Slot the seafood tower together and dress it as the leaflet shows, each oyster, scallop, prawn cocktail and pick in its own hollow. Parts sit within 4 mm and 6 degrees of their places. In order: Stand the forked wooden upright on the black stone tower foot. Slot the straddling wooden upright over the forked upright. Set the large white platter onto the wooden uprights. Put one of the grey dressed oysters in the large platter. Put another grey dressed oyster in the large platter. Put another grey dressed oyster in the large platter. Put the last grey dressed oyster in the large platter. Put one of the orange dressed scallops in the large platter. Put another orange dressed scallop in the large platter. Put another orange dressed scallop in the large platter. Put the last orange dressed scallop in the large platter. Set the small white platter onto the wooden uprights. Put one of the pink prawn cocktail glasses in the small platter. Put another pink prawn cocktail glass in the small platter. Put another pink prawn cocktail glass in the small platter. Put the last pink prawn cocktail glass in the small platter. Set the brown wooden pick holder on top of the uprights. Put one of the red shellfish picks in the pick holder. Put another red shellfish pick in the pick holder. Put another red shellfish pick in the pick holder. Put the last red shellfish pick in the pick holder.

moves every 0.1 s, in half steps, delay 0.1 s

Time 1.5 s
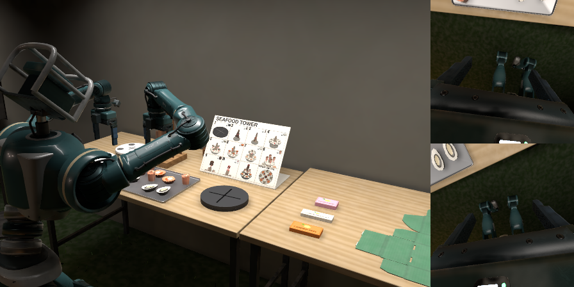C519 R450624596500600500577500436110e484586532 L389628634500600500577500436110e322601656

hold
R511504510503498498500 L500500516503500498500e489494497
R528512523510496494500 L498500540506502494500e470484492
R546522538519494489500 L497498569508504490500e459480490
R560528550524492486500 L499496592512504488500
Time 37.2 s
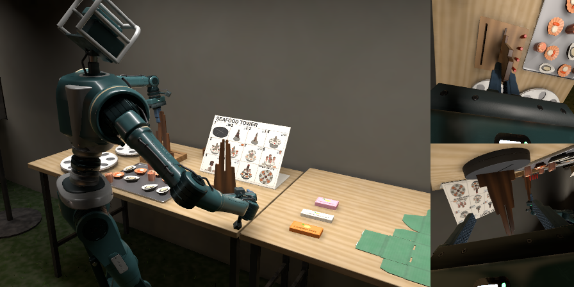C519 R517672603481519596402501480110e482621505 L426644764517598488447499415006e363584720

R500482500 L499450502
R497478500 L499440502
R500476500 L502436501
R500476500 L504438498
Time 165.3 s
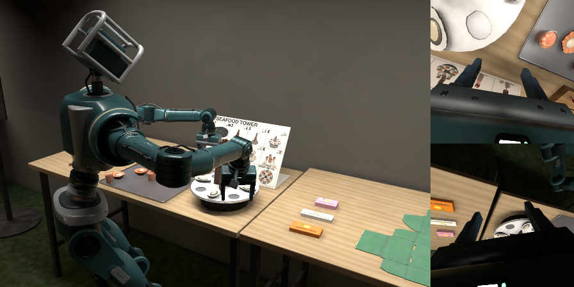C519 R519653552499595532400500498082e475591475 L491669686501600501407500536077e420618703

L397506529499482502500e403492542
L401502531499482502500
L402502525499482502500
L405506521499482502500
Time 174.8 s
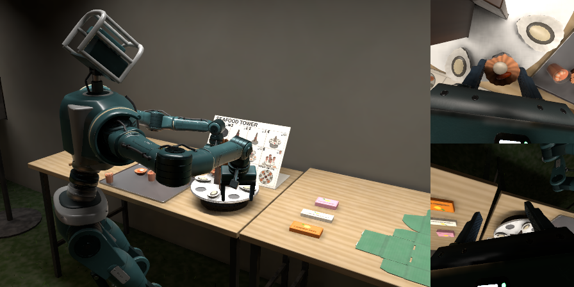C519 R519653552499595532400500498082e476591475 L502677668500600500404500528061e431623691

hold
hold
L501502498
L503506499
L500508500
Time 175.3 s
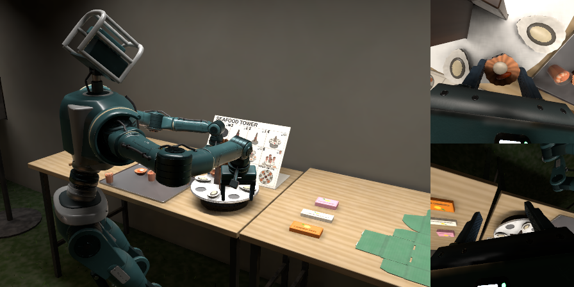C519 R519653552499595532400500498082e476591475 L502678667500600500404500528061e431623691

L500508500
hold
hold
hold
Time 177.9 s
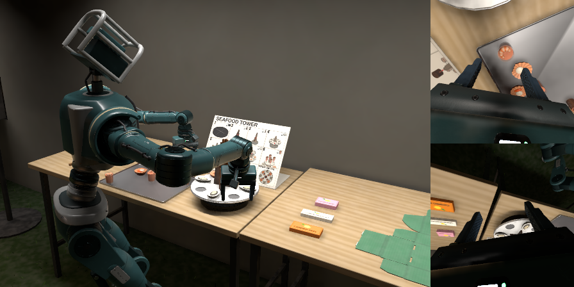C519 R519653552499595532400500498082e475591475 L465670684501600500409501458076e395623711

L454504524499464502500
L455508522499464502500
L452508523500464500500
L451508525500464500500
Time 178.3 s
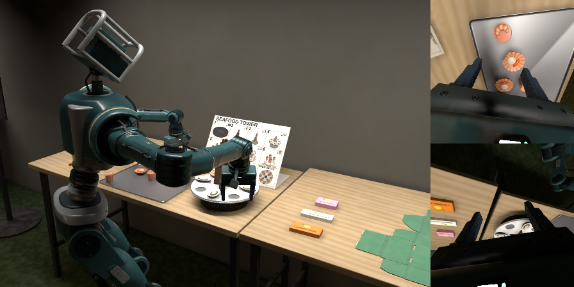C519 R519653552499595532400500498082e475591475 L454671689500600500425500434076e383620714

L451506525502464501500
L454504521500464500500
L452504520500464500500
L451504522499464502500
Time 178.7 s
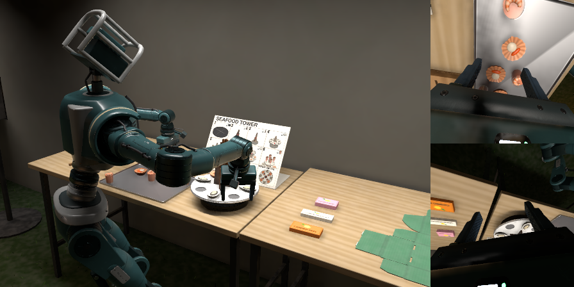C519 R519653552499595532400500498082e475591475 L444673694501600500446501416076e371615715

L452504523499464502500
L452504523500464500500
L454506521500464500500
L452508520500462500500
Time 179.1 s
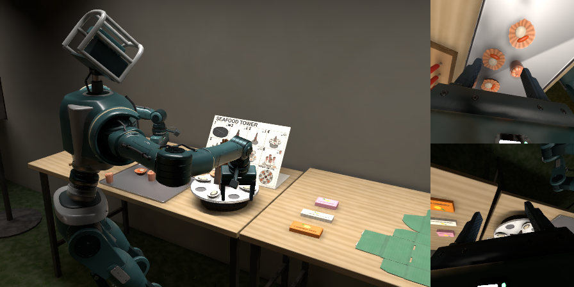C519 R519653552499595532400500498082e476591475 L433673699500600500471500404076e361607715

L452508520500464500500
L452508520500464500500
L449508521500464500500
L448508522500464500500
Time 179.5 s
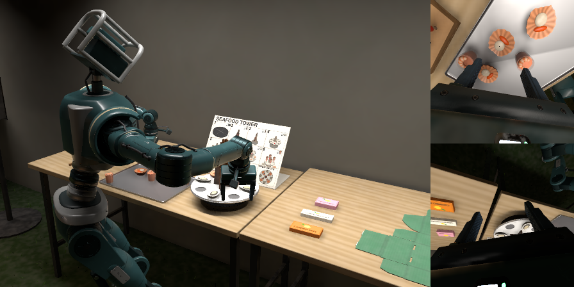C519 R519653552499595532400500498082e476591475 L423675704501600500499500400076e352597713

L451512522500466500500
L455522520500470500500
L463534518500476500500
L470540516500484500500
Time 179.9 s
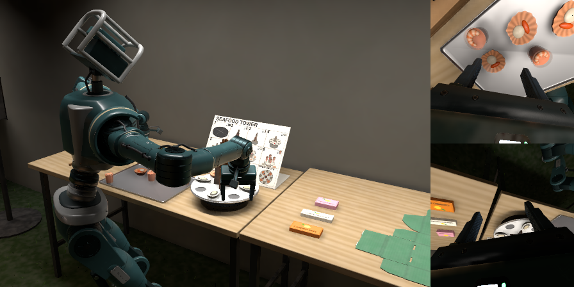C519 R519653552499595532400500498082e476591475 L412678708501600501524500403076e347586711

L478536511500488500500
L486524510500492500500
L493512503
hold
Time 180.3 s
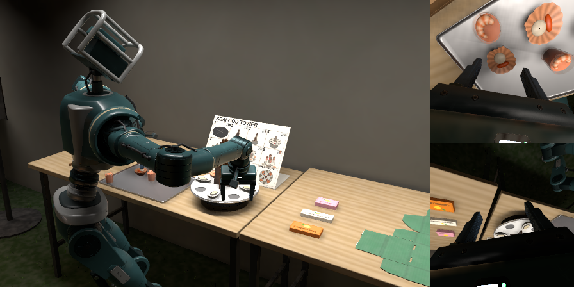C519 R519653552499595532400500498082e476591475 L407686711501600500534500406076e347586711

L500500500
hold
hold
L503506499
L506514499500498500500
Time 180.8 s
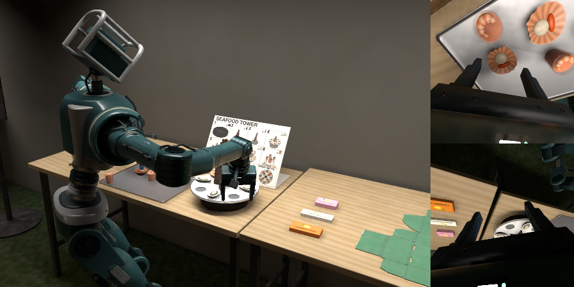C519 R519653552499595532400500498082e476591475 L407686711501600500534500406076e347586711

L503522499
L502526501
L502526501
L503526502500498500500
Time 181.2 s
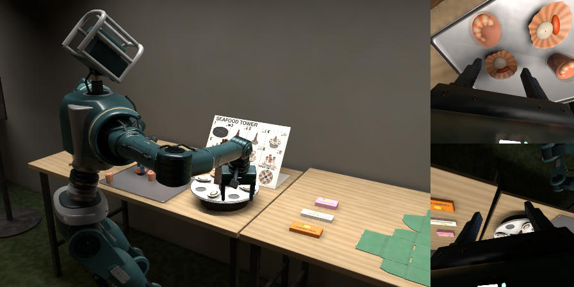C519 R519653552499595532400500498082e476591475 L408691711501600500535500406076e348590712

L502522501
L500516500
L499508502
hold
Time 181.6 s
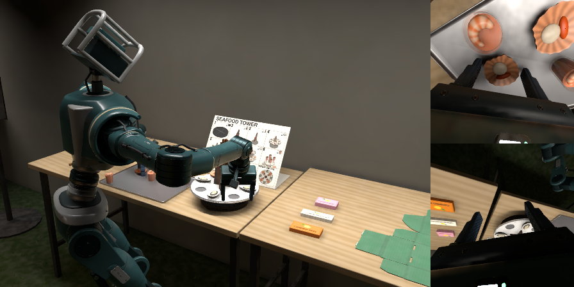C519 R519653552499595532400500498082e476591475 L408695712500600500536500407076e349593712

hold
hold
L500500500500500500497
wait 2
L500500500500500500497
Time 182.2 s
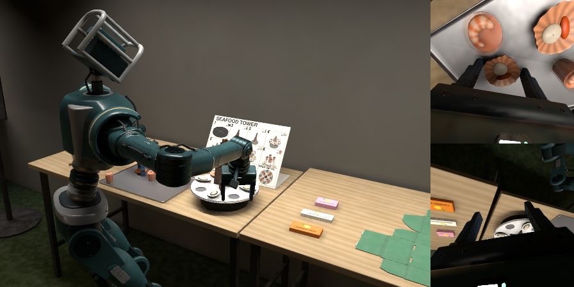C519 R519653552499595532400500498082e476591475 L408695712501600500536500407073e349593712

hold
L500500500500500500497
hold
L500500500500500500497
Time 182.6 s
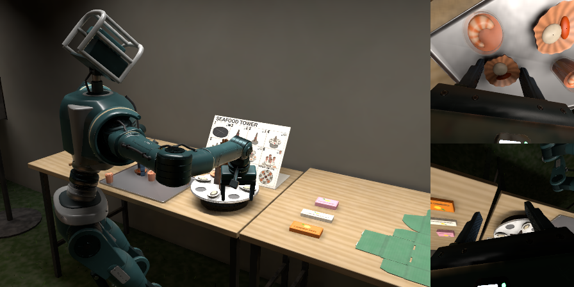C519 R519653552499595532400500498082e476591475 L408695712500600500536500407067e349593712

hold
L500500500500500500497
hold
L500500500500500500497
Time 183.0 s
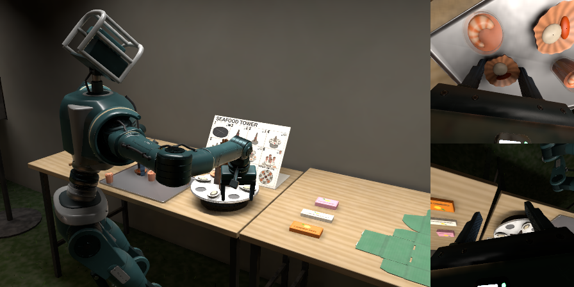C519 R519653552499595532400500498082e476591475 L408695712500600500536500407062e349593712

hold
hold
L500500500500500500497
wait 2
L500480500
L502458501
L501438503
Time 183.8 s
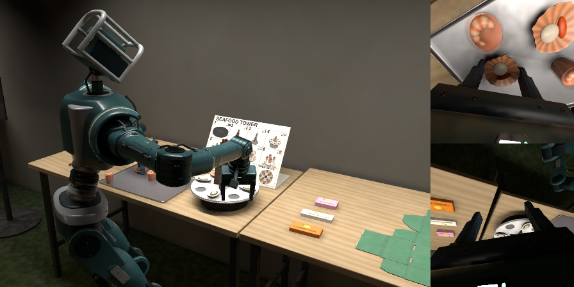C519 R519653552499595532400500498082e476591475 L408693712501600500536500407061e349592712

L501426498
L512424486500504500500
L526434469500508500500e492494494
L547458447499512502500
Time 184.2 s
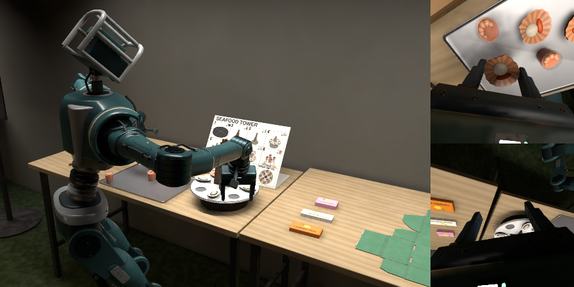C519 R519653552499595532400500498082e476591475 L410677710501600501534500406061e346583710

L565480431499516502500
L570492427500518500500
L569492429500518500500
L569490426500518500500
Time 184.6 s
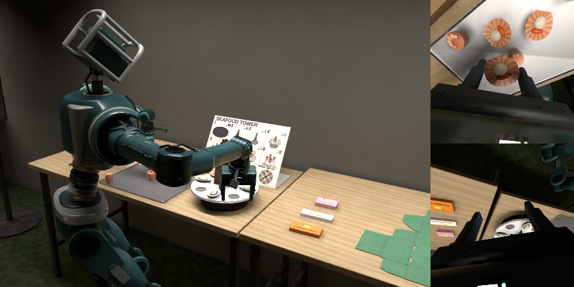C519 R519653552499595532400500498082e476591475 L423672695500600500522500403061e352595713

L570490424500518500500
L572492428500520500500
L572496431500520500500
L570498431498518499500
